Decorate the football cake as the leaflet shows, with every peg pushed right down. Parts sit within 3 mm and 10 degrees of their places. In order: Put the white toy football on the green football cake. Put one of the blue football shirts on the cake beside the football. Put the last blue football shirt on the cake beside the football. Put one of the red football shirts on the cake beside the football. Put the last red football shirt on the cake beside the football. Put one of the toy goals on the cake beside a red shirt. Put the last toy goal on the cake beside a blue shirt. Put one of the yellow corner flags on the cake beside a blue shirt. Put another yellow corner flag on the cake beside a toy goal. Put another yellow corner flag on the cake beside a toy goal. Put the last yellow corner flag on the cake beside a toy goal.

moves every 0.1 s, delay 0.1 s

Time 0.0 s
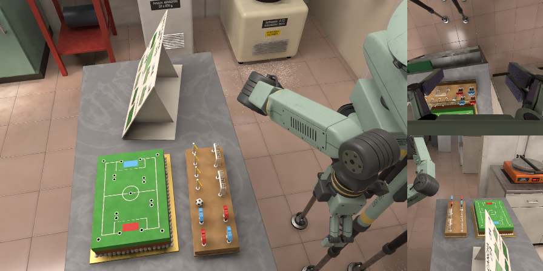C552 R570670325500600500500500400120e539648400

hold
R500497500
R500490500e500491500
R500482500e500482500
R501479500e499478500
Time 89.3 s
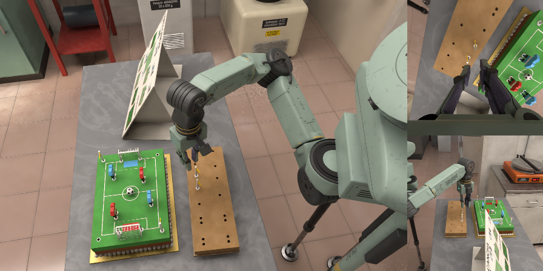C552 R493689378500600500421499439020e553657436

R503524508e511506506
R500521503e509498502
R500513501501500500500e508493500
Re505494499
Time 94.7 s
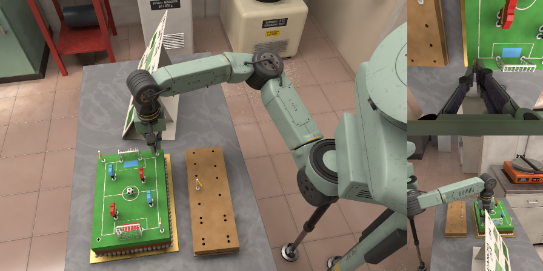C552 R464700397500600500401500487005e546655432

hold
hold
R499501500500500500500
hold
hold
hold
R500500500
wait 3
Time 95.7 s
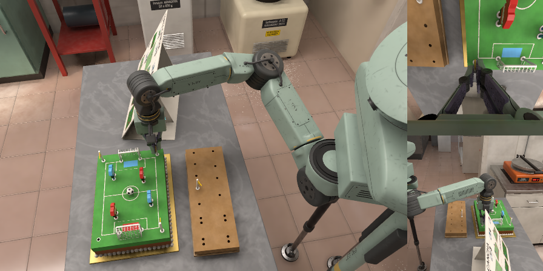C552 R464700397500600500401500487005e546655432

hold
R500500500500500500514
hold
hold
hold
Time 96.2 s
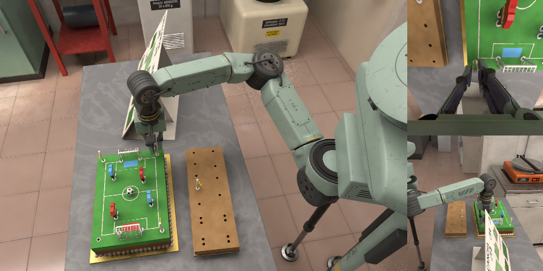C552 R464700397500600500401500487020e546655432

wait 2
R500499500
R501495499
R501486499
R501474499
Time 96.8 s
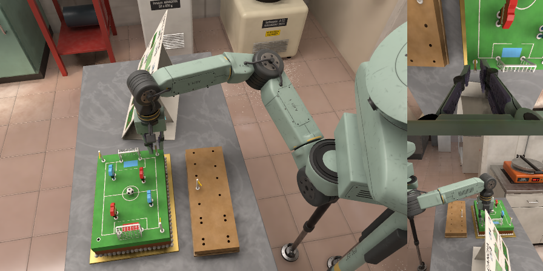C552 R464699397500600500401500487020e546654431

R503470497500499500500
R508476494499497500500
R516488487500492499500
R526496478500486499500
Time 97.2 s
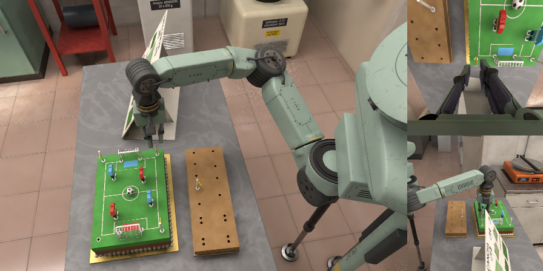C552 R466689395500600500401500484020e548650430

R535499469500481500500
R543500464500478500500
R545500461500477500500
R543501462500477499500
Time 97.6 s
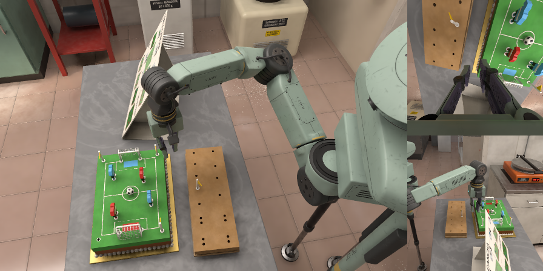C552 R479688384499600500408499462020e552650432

R537504468499481499500
R527510478499487499500
R518517486499492499500e502506504
R508521494499496499500
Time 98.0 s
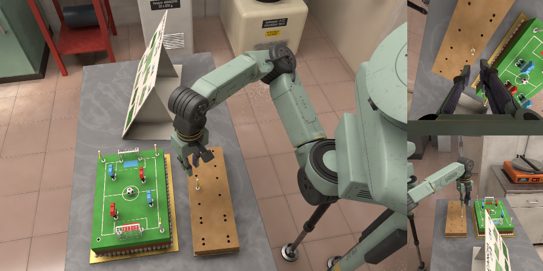C552 R494690371499600501421499438020e555652434

R503521498
R500515500
R500508500
hold
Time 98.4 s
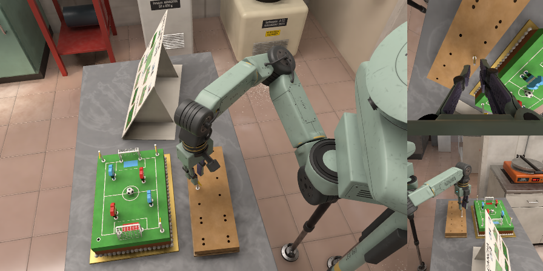C552 R496698369500600500423500436020e555655436

hold
hold
R500508501
R500516502
R500521502
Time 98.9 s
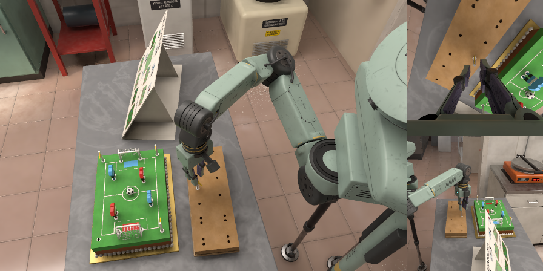C552 R496700369500600500423500436020e555656437

R500518501500500500496
R500513501
R500508501500500500481
hold
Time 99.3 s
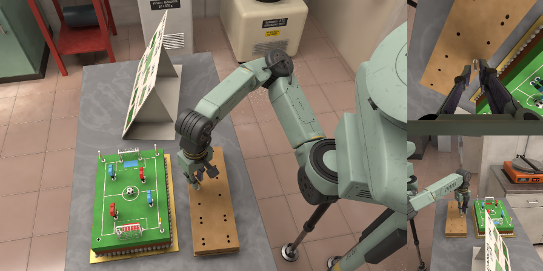C552 R496707370500600500423500436015e555659438

R500501500
hold
hold
hold
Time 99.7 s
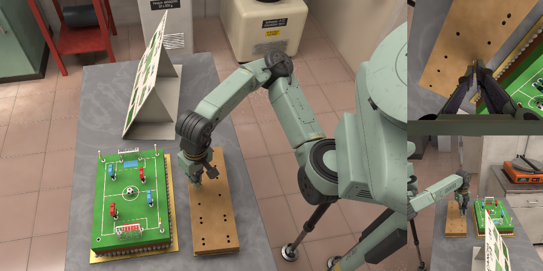C552 R496708370500600500423500436005e555659438

hold
hold
R500499500
R501494500
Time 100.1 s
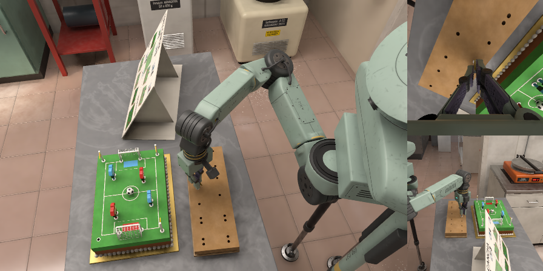C552 R496707370500600500423500436005e555659438

R501487500
R499473499500501500500
R497459497500503500500
R493449495500511499500
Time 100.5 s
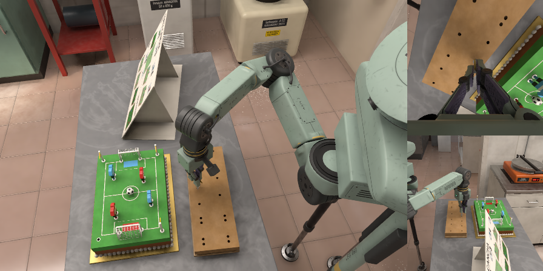C552 R496699370500600500423499437005e555654436

R488448492500519499500
R483454488501529500500e486471477
R479465484501536500500e478482478
R478482483500538500500e476491481
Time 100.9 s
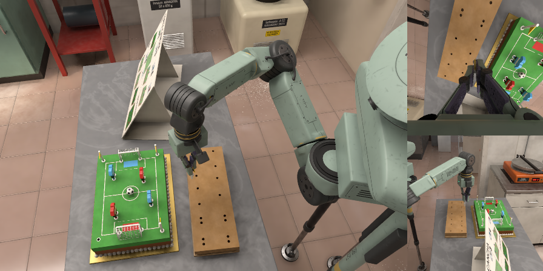C552 R490679366500600500407500464005e549644427

R477495483500539500500e475498485
R476501483500540501500e475501485
R475502482500540501500e474502484
R475501483500540501500e474505484
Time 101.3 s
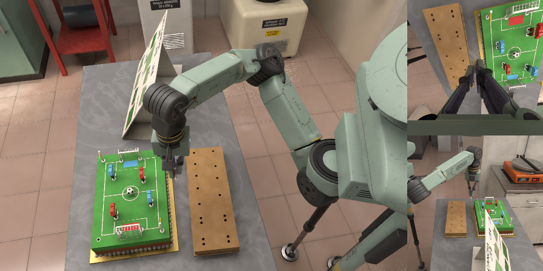C552 R481677359500600500402500519005e538643420

R476500483500540501500e477501482
R475500483500541500500e477503481
R476500483500539500500e480499480
R475500483500540501500e481499480
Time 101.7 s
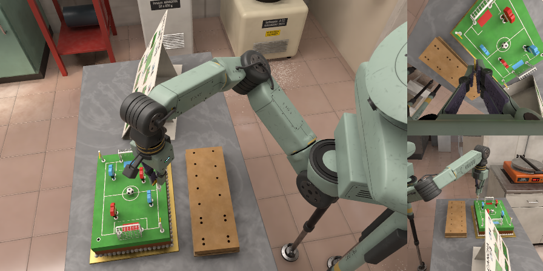C552 R470677352501600500428501569005e529644413

R476500483500540501500e481501480
R477500483500539501500e483499479
R477501484500539501500e483501479
R476500484500540501500e482502477
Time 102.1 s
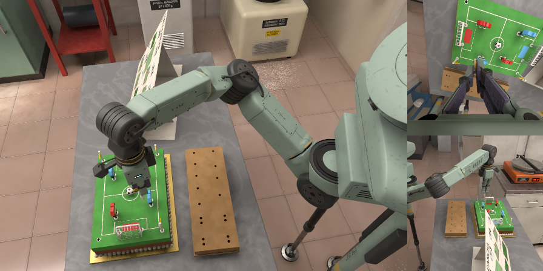C552 R460677346501600500475500597005e521644404

R476500483500540501500e484500476
R475500483500541500500
R476499483500540501500
R477499483500539501500
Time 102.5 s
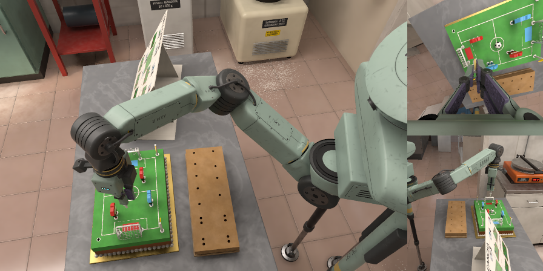C552 R450677339501600500533500594005e515643393

R477499483500539501500
R476501482500540501500
R476502482500540501500
R476505483500539501500
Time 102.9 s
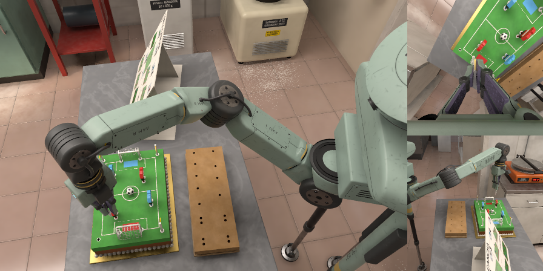C552 R442677333501600500573500568005e511642384

R477509485500537501500
R481519488500530500500
R486527491500522500500
R492531495500512500500
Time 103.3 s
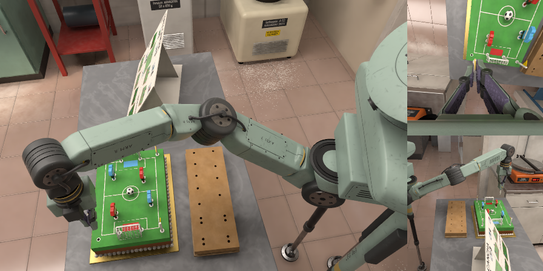C552 R432682326501600500598499520005e505646371

R497528497
R499521500500501501500
R499511500
R500504500500500500500
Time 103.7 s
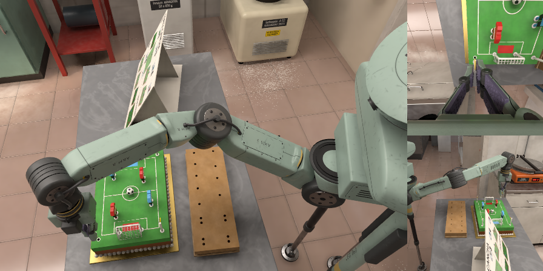C552 R430692325500600500599500512005e504649374

hold
R500500500
hold
hold
hold
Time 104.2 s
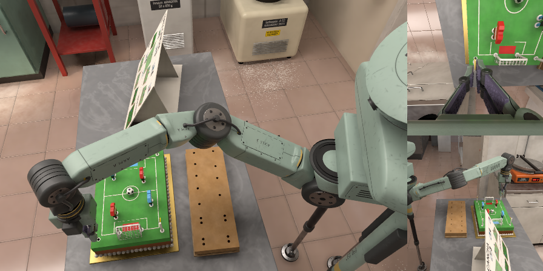C552 R430693325500600500599500512005e504649374

R500502500500501500500
R500504501500502500500
R500505501
R500505500
R500506499
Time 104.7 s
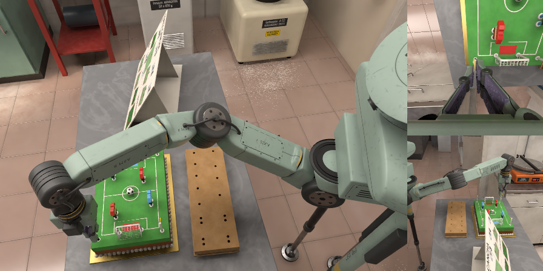C552 R430695325500600500599500511005e504650375

R500506499
R500506500
R501506500
R501506500
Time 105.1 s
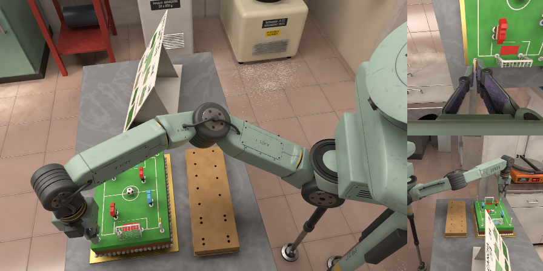C552 R430697325500600500599500511005e504651375

R500506500
R500506500
R500506500
R500506500
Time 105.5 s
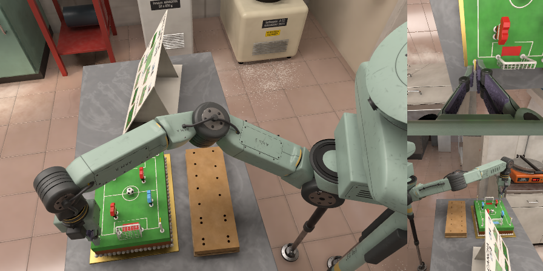C552 R430700325500600500599500511005e504651376

R500505500
hold
hold
R500502500500500500514
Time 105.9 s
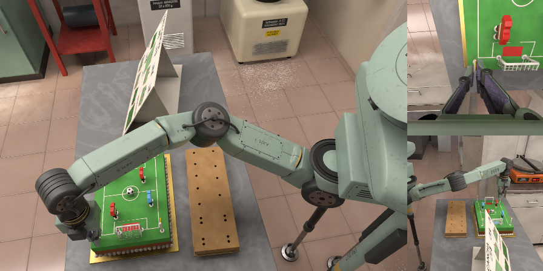C552 R430701325500600500599500511005e504652377

hold
hold
hold
R500498500
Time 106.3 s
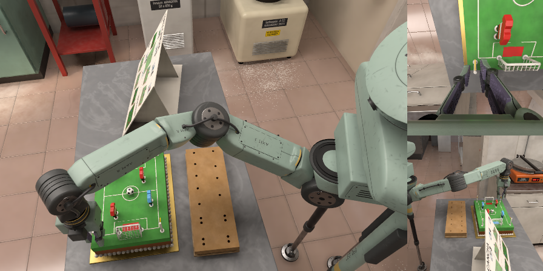C552 R431701325500600500599500511020e504652377

R500493500
R500483500500500500530
R500469499
R503457499
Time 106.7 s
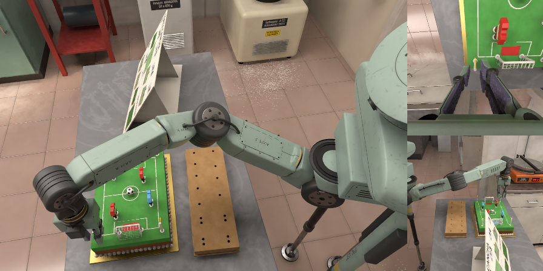C552 R430695325500600500599500510028e504650375

R511450501
R517453505
R517465505
R513479503e505494504
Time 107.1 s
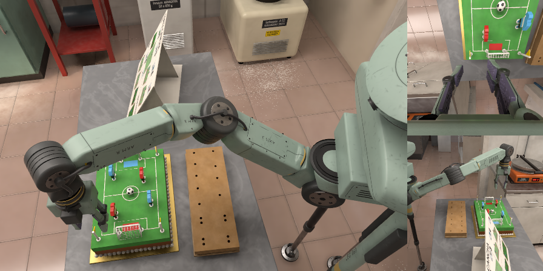C552 R436676326499600500599501511050e509641373

R506491501e501500502
R501498500
hold
hold
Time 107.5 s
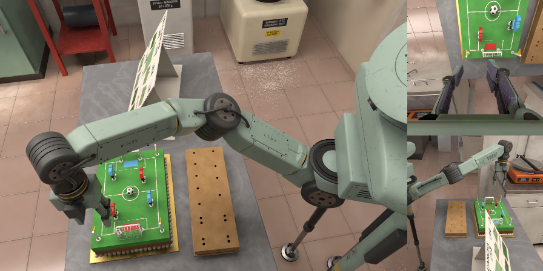C552 R438674326500600500599500510050e509641374

hold
hold
hold
hold
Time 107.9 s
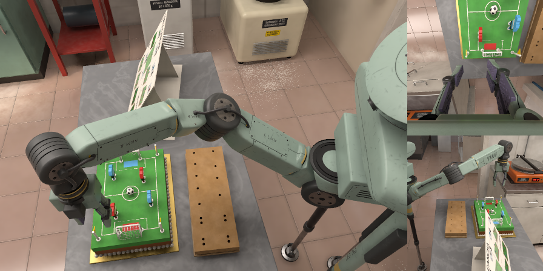C552 R438674326500600500599500511050e509641374

hold
hold
hold
hold
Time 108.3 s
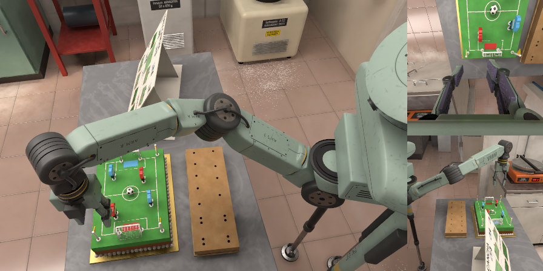C552 R438674326500600500599500511050e509641374

done
